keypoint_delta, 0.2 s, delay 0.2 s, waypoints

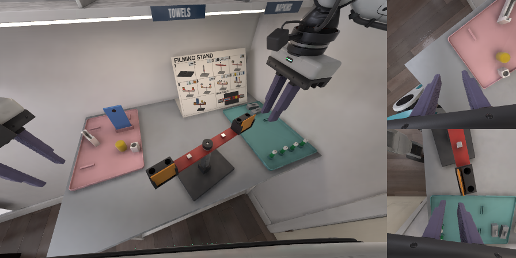R 226 253 291, 3 100 1, -21 0 98, 26. L -352 297 133, 0 100 0, 14 0 99, 45. Base. Head -3 48. Camera 1354, 0 74 67, 100 0 0

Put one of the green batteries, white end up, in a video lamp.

R535507499488501496509501498 L500500501 B500500500
